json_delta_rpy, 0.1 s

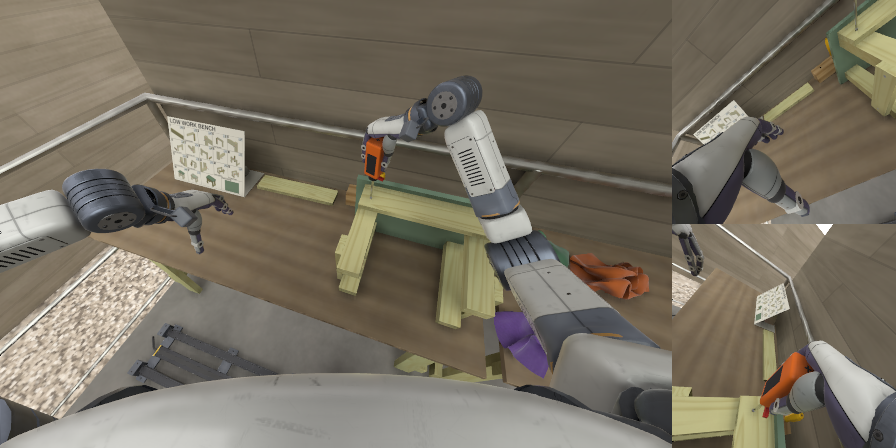R 606 -96 432, 9 11 -99, 66 74 14, 37, tips 10 16 128, 20 69 129, -4 69 136, -10 43 56, -22 42 51. L 446 292 355, 0 0 -100, -97 25 0, 96, tips 15 12 123, 21 -106 124, 4 -107 125, -13 -107 121, -28 -104 102. Base. Head 0 52. Camera 120 1 786, 62 0 -79, 0 -100 0

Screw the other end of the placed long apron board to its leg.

{"right": {"position": {"x": -0.9, "y": 0.0, "z": -1.2}, "grip": 0.23}, "left": {"grip": 0.99}}
